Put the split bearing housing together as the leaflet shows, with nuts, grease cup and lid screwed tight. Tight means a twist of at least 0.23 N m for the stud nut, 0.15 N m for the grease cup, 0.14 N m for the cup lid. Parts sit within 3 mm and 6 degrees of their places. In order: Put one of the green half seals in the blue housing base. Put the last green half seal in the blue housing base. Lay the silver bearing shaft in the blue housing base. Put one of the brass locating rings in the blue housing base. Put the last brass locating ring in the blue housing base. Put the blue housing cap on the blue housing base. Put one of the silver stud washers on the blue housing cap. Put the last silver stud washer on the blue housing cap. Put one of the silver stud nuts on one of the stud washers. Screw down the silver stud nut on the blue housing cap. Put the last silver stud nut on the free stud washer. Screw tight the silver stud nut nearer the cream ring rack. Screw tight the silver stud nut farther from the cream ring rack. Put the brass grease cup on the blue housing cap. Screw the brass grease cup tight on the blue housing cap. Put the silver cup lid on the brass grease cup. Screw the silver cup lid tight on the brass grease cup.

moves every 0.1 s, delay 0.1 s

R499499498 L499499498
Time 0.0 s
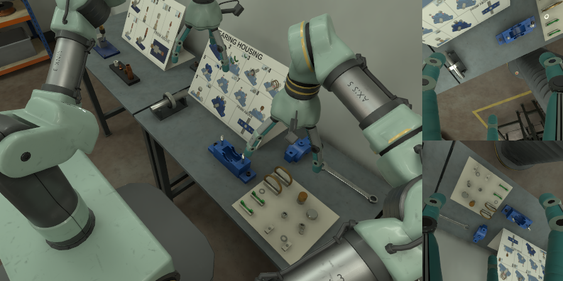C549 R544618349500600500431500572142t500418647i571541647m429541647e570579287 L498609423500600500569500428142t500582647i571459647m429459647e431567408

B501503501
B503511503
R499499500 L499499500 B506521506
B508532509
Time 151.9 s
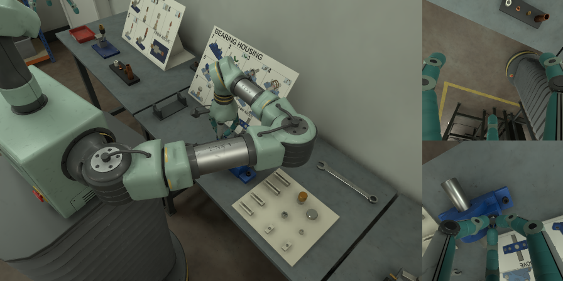C549 R512674409501600500522500598013t500486645i513507645m487507645e545613346 L355618512500600500600500505142t500582647i571459647m429459647e316588461

Ri496499499
hold
hold
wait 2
R499499498500522500500
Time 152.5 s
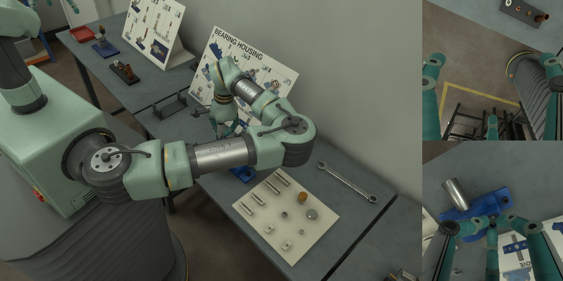C549 R513674409500600500521500598013t500486645i512507645m487507645e545613346 L356618512500600500600500505142t500582647i571459647m429459647e316588461

R499499498500544500500
R499499498500563500500
R499499498500570500500
R500499498500572500500m504497498
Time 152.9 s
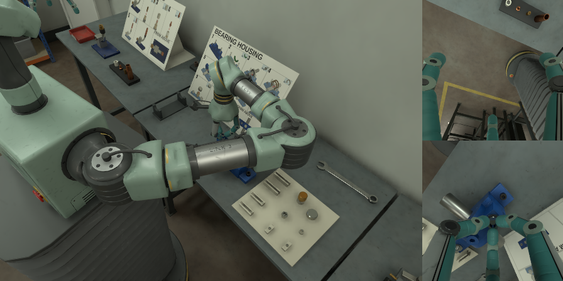C549 R512673409500600500569500572013t500486645i513507645m488508645e545615347 L356618512500600500600500505142t500582647i571459647m429459647e316588461

R500499498500572500500e500520502 Le502499501
R500500498500572500500i495499498
R500500498500573500500
R500500499500573500500
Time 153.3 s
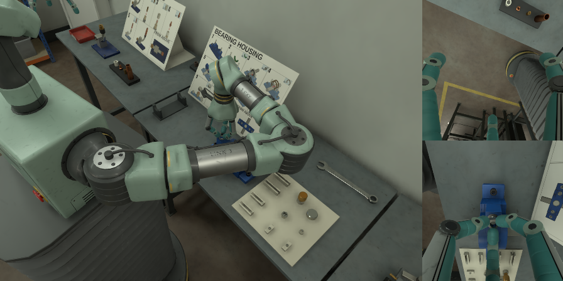C549 R512673409500600499600500501012t500486645i513507645m489507645e545621347 L355618512500600500600500505142t500582647i571459647m429459647e316588461

R500500499500573500500
R500500499500572500500e497521504
R500500498500572500500e497522503
R500500498500573500500e497522503
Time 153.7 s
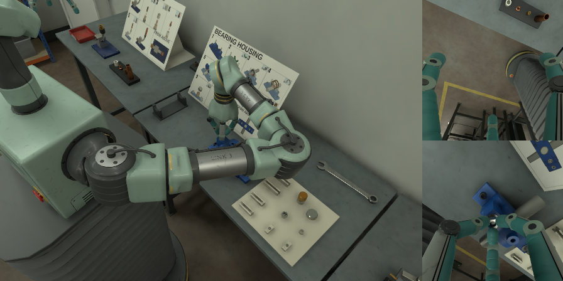C549 R512673409499600500571500429011t500486645i512507645m489507645e545627348 L356618512500600500600500505142t500582647i571459647m429459647e316587461

R500501499500573500500i495500498m502497499e497516503
R500501499500573499500e498509503
R500501499500572499500m502498499e499505502
R500501499500572500500e499503502
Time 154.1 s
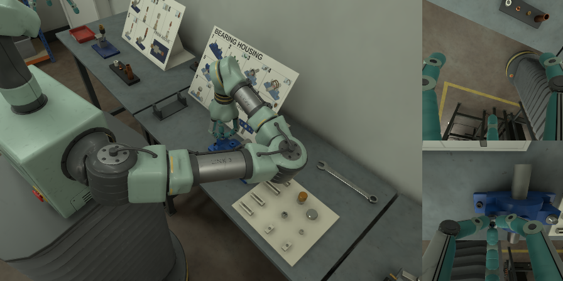C549 R512674409500600500498500400011t500486645i512507645m488506645e544631348 L356618512500600500600500505142t500582647i571459647m429459647e316587461

R500501499500572500500e500502501
R500500499500573500500e500500501
R500501499500573500500e499501502
R500501499500573500500e499501501
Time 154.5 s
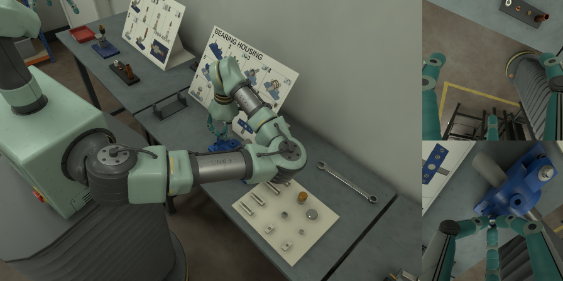C549 R512674409500600500427500431011t500486645i512507645m488506645e544631348 L356618512500600500600500505142t500582647i571459647m429459647e316588461

R500501499500572500500e500501501
R500501499500572500500e500500501
R500501499500572500500e500501502
R501500499500573500500e499501502
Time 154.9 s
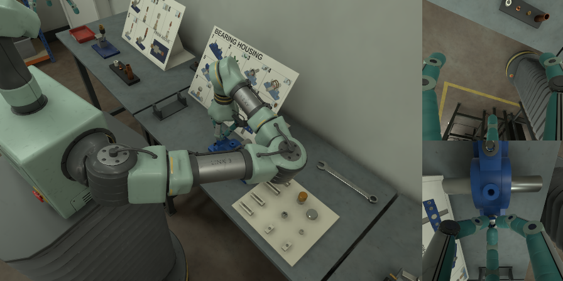C549 R512674409500600500400500504011t500486645i511507644m488506645e544631348 L355619512500600500600500505142t500582647i571459647m429459647e316588461

R501501499500573500500e499501501
R501500499500573500500e499500502
R501501499500572500500i497499499e499503502
R501501499500572500500
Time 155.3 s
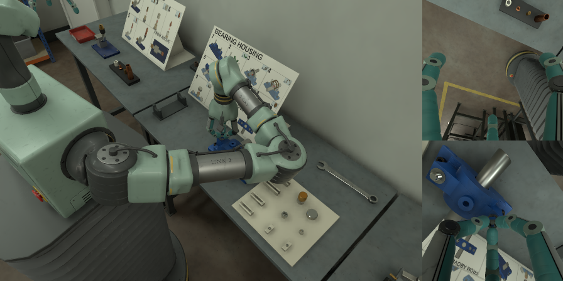C549 R513674409500600500433500574011t500486645i511507644m488506645e544631348 L355618512500600500600500505142t500582647i571459647m429459647e316587461

R501501499500569500500
R501501498500551500500
hold
hold
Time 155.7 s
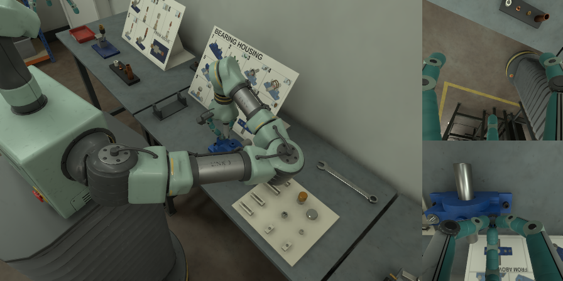C549 R513674409500600500489500599011t500486645i512507645m489506645e543635349 L355618512500600500600500505142t500582647i571459647m429459647e316588461

R501501499
hold
hold
R500499498500500500500
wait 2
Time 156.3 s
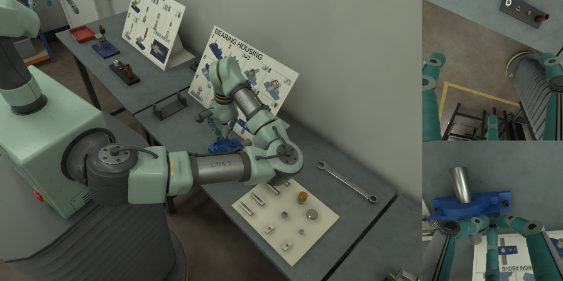C549 R513674409500600500492500600011t500486645i512507645m489506645e543635349 L355618512500600500600500505142t500582647i571459647m429459647e316588461

hold
R500499498500500500500
hold
Ri497498499
Rm503498499
hold
R500500499i499499499m501499499
R500502499500499500500t500499500i500501500m499500500
R500503499500498500500t500498500i501501500m498501500
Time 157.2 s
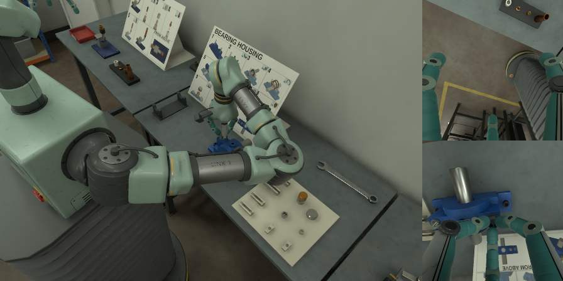C549 R513673409500600500492500600011t500486645i511507645m489506644e543635349 L356618512500600500600500505142t500582647i571459647m429459647e316588461

R500502499500497500500t500497500i503502500m497502500
R501502499500494500500t500496500i503502500m497502500
R501501499500490500500
R501499499501477500500t500499500
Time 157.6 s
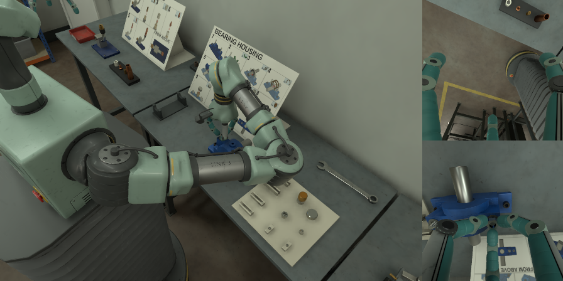C549 R513674409500600499488501599017t500483645i514508645m486508644e543635349 L356618512500600500600500505142t500582647i571459647m429459647e316588461

R500498499501458500500
R500498498501441500500
R500499498500432499500t500499501i501501501m498501501
R500499498500428500500t500497501i503501501m497502501
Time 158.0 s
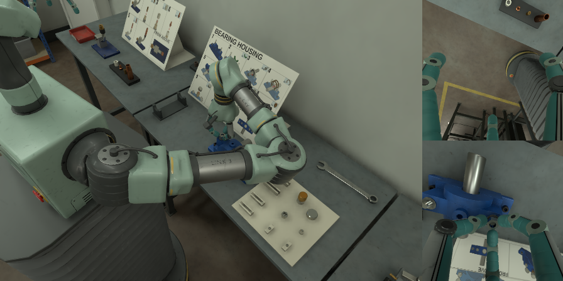C549 R513674409500600500438500578019t500482645i515509645m485508645e544631348 L356618512500600500600500505142t500582647i571459647m429459647e316588461

R500499499500427500500t500498501i503501501
R500499499500426500500t500498501m498501501
R500499498500426500500m499501501
R500499498500426500500t500499501i501501501m499501501
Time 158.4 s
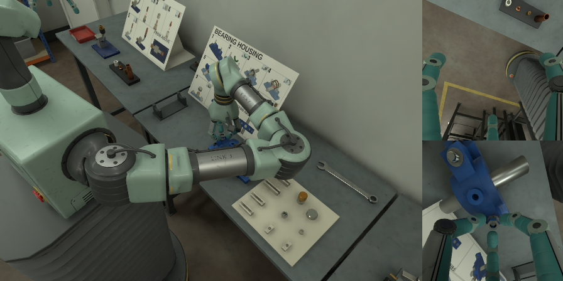C549 R513674409500600500400500509025t500479646i517510646m482510646e545624347 L356618512500600500600500505142t500582647i571459647m429459647e316588461

R500499498500427500500
R500499498500427501500t500499500
R501499499500427501500i501500500
R501499499500426500500
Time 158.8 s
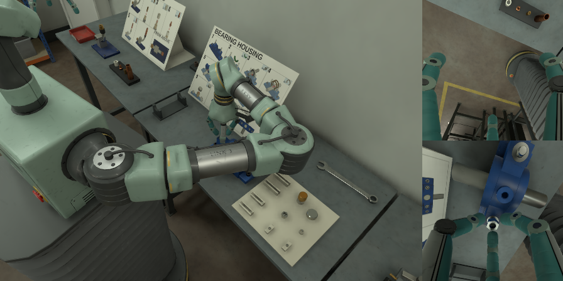C549 R513674409500600500418500442027t500479647i518511647m482511646e545620347 L356618512500600500600500505142t500582647i571459647m429459647e316588461

R501499498501426500500
R500499498501426500500
R500499498500426500500
R500499499500426500500
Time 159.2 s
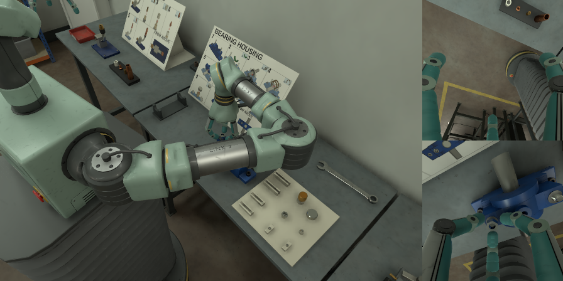C549 R513675409500600500496500400027t500478646i519511646m482511646e545613346 L356618512500600500600500505142t500582647i571459647m429459647e316588461

R500500499500426500500
R500500499500426501500
R500499498500426500500
R500499498500426500500
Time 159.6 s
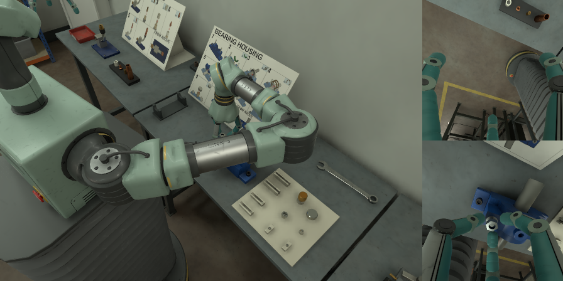C549 R513675409500600499570500428027t500478646i519511646m482511646e545608347 L356618512500600500600500505142t500582647i571459647m429459647e316588461

R500499499500427500500
R500499499500427500500
R500499499500426501500
R500499499500426501500
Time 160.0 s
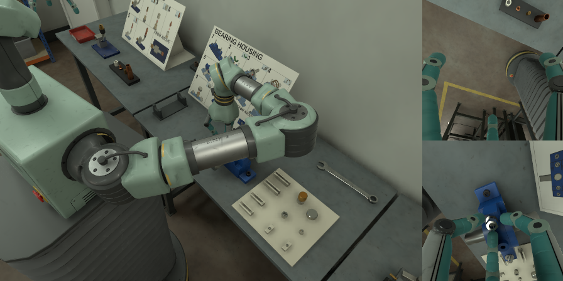C549 R513675409500600500600500501027t500478646i519511646m482511646e544604347 L356618512500600500600500505142t500582647i571459647m429459647e316588461

R500499498500426500500
R500499498500438500500
R500499499500460500500
hold
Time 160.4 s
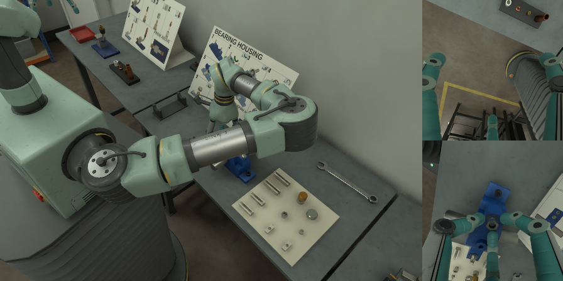C549 R513675409500600499576500565027t500478646i519511646m482511646e544601347 L356618512500600500600500505142t500582647i571459647m429459647e316588461

R500499499
hold
hold
Rt500504500i497498500m503498500
Rt500505500i496498500m504498500
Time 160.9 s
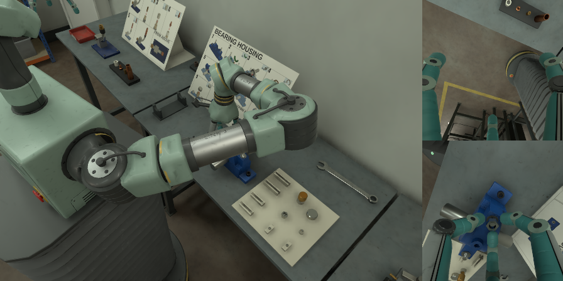C549 R513675409500600499572500569027t500478646i519511646m482511646e543600348 L356618512500600500600500505142t500582647i571459647m429459647e316588461

Rt500505500i496498500m504498500
Rt500501500i499500500m501500500
Rt500504499i495497498m505497498
Rt500502500i498499500m502499500
Rt500502499i497498499m503498499
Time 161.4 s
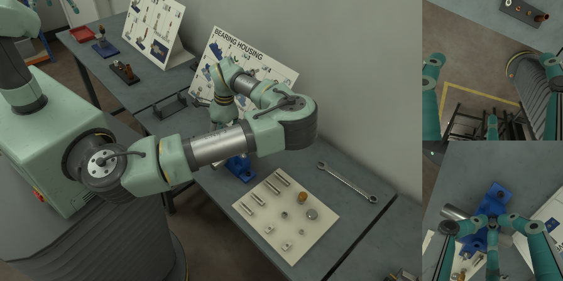C549 R513675409500600499572500569015t500484646i514508646m487508646e543600348 L356618512500600500600500505142t500582647i571459647m429459647e316588461

Rt500504498i495497498m505497498
R500499499501503500500i495497497m505497497
R500499499501522500500t500505498i494497497m505497497
R500499498500544500500
R500499498500562500500
